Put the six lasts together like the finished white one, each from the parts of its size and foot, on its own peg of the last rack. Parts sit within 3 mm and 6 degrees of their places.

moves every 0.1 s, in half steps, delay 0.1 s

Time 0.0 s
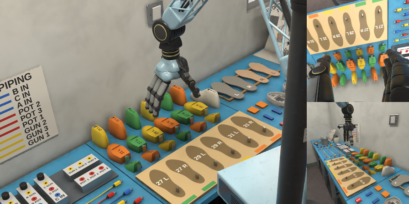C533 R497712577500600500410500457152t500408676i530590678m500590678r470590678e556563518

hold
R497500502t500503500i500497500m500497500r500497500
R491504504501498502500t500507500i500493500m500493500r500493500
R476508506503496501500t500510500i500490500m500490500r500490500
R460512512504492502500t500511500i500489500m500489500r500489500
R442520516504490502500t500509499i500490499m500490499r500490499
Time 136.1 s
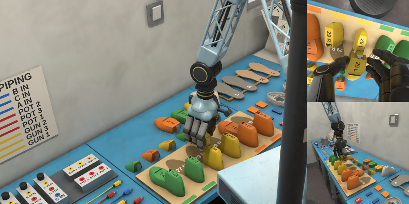C533 R521744563495600502436498423048t500463678i530550678m500534680r470535679e562570532

R500504500
R501502502
hold
R500500500
hold
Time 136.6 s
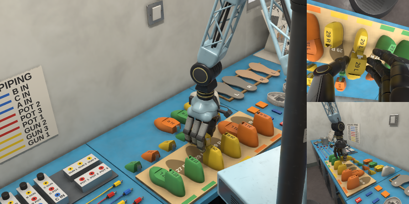C533 R521745564495600502436498423048t500463678i530550678m500534680r470535679e561570532

hold
R500502500
R500506500
R500510500
R500512500
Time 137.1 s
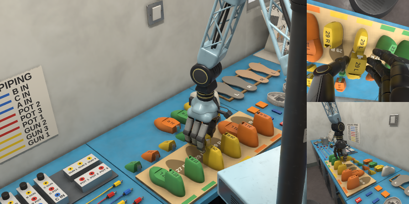C533 R521746563495600502436498424048t500463678i530550678m500534680r470535679e561571533

R500512500
R500510500
R500510500
R500510500
R500508500
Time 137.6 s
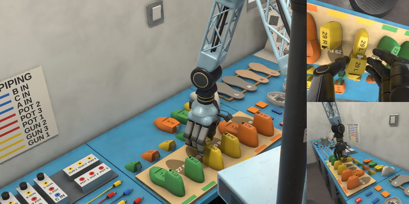C533 R521749563495600502436498423048t500463678i530550678m500534680r470535679e559573535

hold
hold
hold
R497506499
R499514498
R500520500
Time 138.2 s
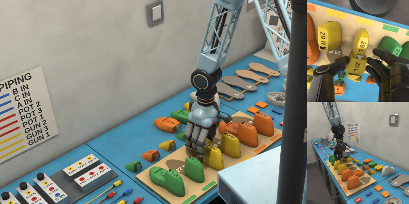C533 R521751563495600502436498423048t500463678i530550678m500534680r470535679e557574536

R500520500
R500520500
R500520500
R500520500
R500520500
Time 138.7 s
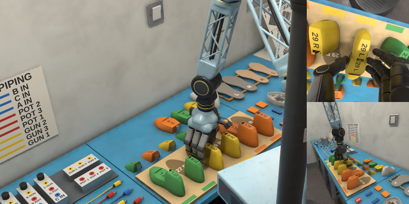C533 R521757563495600502436498423048t500463678i530550678m500534680r470535679e553577539

R500520500
R500518500
R500514500
R498510501
R500508500
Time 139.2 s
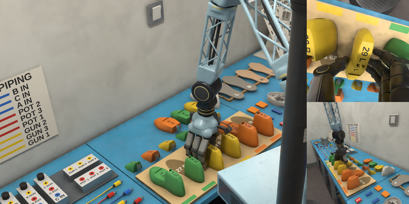C533 R521762563495600502436498423048t500463678i530550678m500534680r470535679e549581542

R501508502
R501508502
hold
hold
R500504500
R500502500
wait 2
Rt500484499m500511500r500511500
Rm500512501r500513501
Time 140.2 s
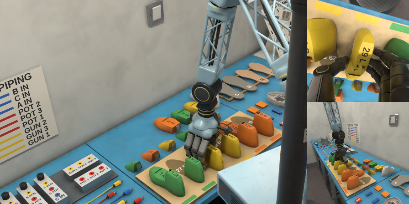C533 R521762563494600502436498423048t500463678i530550678m500534680r470535679e549581542

Rt500484499m500513501r500514501
Rt500493499m500509499r500511500
Rt500503499m500503498r500504499
Rt500507500m500500498r500501499
Rt500508500r500499499
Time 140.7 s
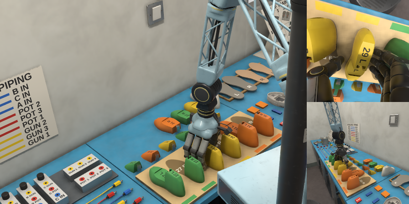C533 R521762563495600502436498423076t500449676i530550678m500548679r470550679e548582542

Rt500506500
hold
hold
hold
R500492500
R500482500
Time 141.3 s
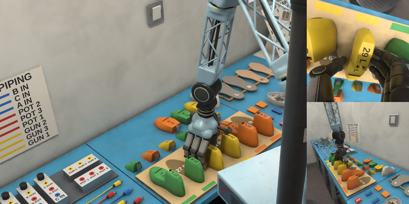C533 R521762563495600502436498423067t500457676i530550678m500547678r470549678e548582542

R500470500
R502460499
R503442501
R500432507
R487436528
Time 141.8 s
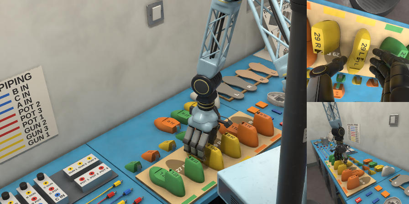C533 R521753563495600503436499423066t500457676i530550678m500547678r470549678e555575537

R472452552
R460474574497500499500
R456492586
R454504594499500498500e488540548
R454508594499500498500
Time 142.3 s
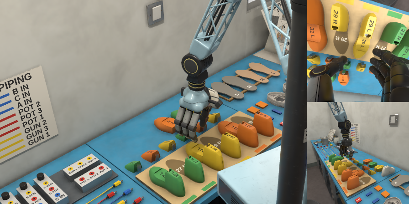C533 R514742578495600502436498423066t500457676i530550678m500547678r470549678e563574538

R453506593
R453506593500500500500
R453508590500500500500
R455516584500500500500
R465528571500500500500
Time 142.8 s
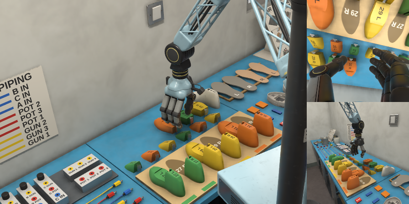C533 R501744603497600500436498423066t500457676i530550678m500547678r470549678e560587552

R473540553500500500500
R484546534500500500500
R491544520500500500500
R497532509
R499520506500500500500
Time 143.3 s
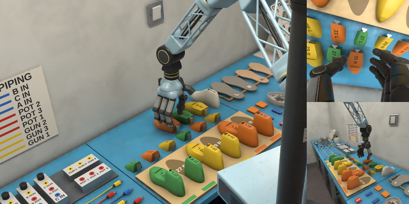C533 R495754616497600498436497423066t500457676i530550678m500547678r470549678e555601562

R499510503
R500504500
hold
hold
R502504499
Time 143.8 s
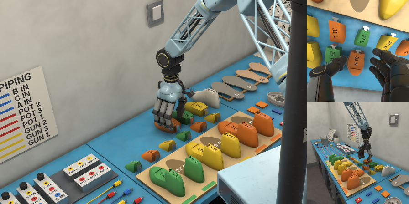C533 R494757616497600498436497423066t500457676i530550678m500547678r470549678e554604563

R502508499500498500500
R500514500
R500518500500496500500
R500520500
R500520500500496500500
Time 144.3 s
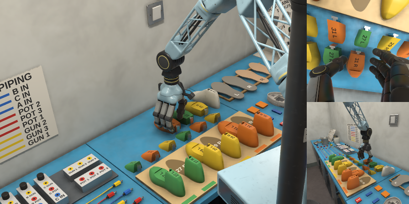C533 R495760616497600498437497422066t500457676i530550678m500547678r470549678e554606564

R502522499502496499500
R502522499502496499500
R500516500
R501510502
hold
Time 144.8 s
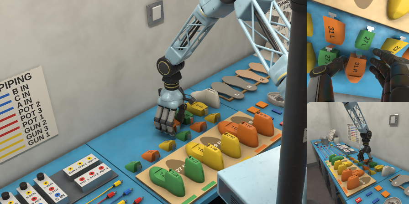C533 R495765616498600498440497420066t500457676i530550678m500547678r470549678e552609566

Rt500501499
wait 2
Rt500510500m500490500r500489500
hold
Rt500511500m500490500r500489500
Rt500512500m500490500r500490500
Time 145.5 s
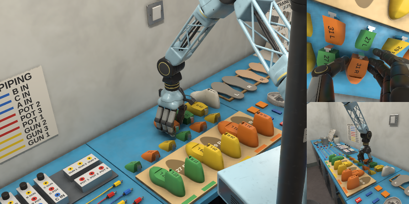C533 R495766616498600498440497420053t500464676i530550678m500540679r470540678e552609566

Rt500514499m500490500r500490500
Rt500516498
Rt500517497m500490499
Rt500518495
Rt500517494
Rt500515494
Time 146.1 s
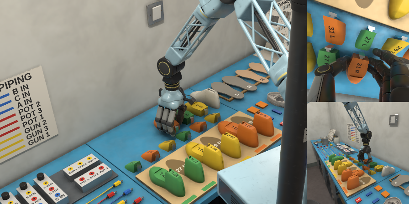C533 R495765617498600498440497420050t500467677i530550678m500540680r470540680e552609566

hold
hold
R500496500
R500488500
R500482500
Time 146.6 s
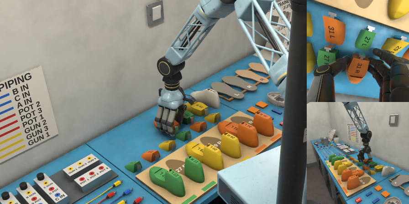C533 R495765616498600498440497420050t500467676i530550678m500541680r470540680e553609566

R500480500
R500486500
hold
hold
hold
R500492500
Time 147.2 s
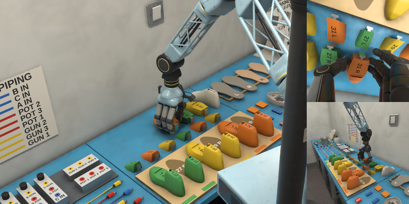C533 R495762616498600498440497420050t500467676i530550678m500541680r470541680e553607565

R500484500
R500472500
R503460501499500503500
R504448500e514466481
R512442500
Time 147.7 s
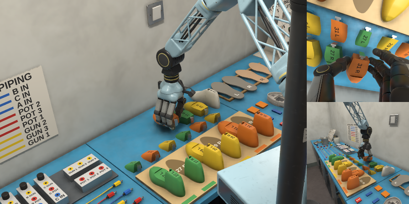C533 R495755617497600498440497420050t500467676i530550678m500541680r470541680e555604563

R538446499
R570460502
R589476502499500503500
R591486501
R593490499
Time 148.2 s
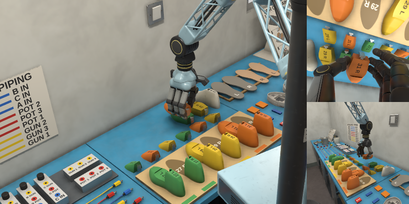C533 R510745617496600498440496420050t500468676i530550678m500541680r470541680e565593558

R593488499
R594490498499500503500
R595490500
R597490502
R595490503
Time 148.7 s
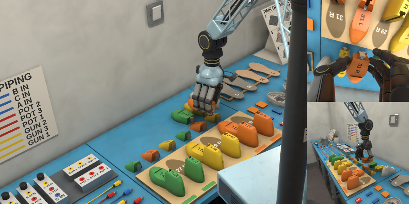C533 R536743616495600498440495420050t500468676i530550678m500541680r470541680e582588555

R595490503
R597492502499500503500
R595494496
R593496485
R580500479
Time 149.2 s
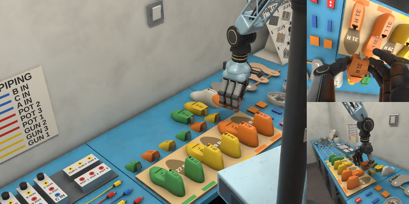C533 R561741616493600498440494420050t500468676i530550678m500541680r470541680e599584551

R564502477
R551504479
R540504481
R528502484
R518500491
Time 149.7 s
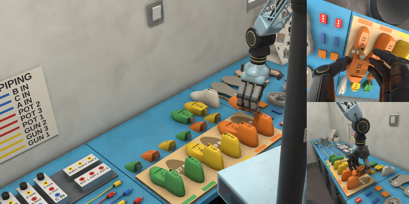C533 R576742610494600498440494420050t500468676i530550678m500541680r470541680e608582547

hold
hold
R500500500
hold
R500498500
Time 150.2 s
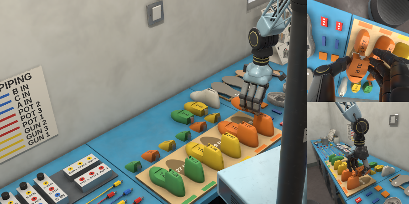C533 R578742610494600498440494420050t500468676i530550678m500541680r470541680e609582546

hold
R500498500501500502500
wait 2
R499502498
R499504498499500503500
R499504498
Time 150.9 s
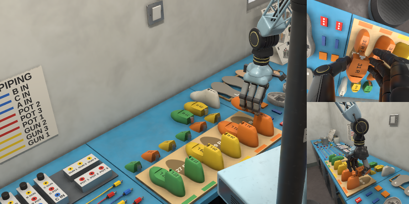C533 R577742610493600498440494420050t500468676i530550678m500541680r470541680e610582546

R502504499501502502500
hold
hold
hold
hold
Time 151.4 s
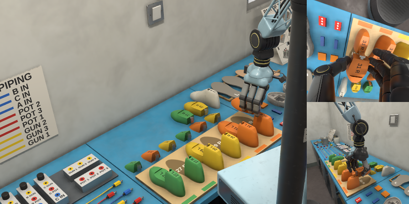C533 R577743609492600498439494421050t500468676i530550678m500541680r470541680e611582546

hold
R500502500
R498504501
R498504501
R500502500
R502502499
R500504500
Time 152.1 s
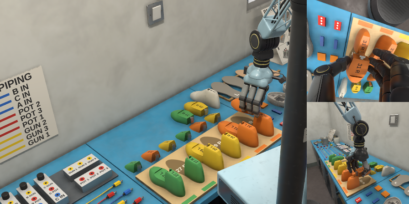C533 R577744610492600498439494421050t500468676i530550678m500541680r470541680e611583547

hold
hold
hold
R499502498
R499506498
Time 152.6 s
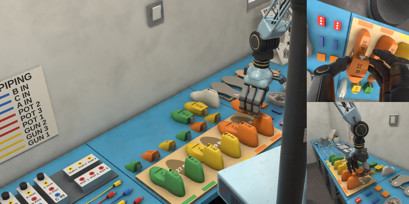C533 R577745610492600498439494421050t500468676i530550678m500541680r470541680e611583548

R501508497503498501500
R501510497
R501510497500500500500
R502512499
R502512499
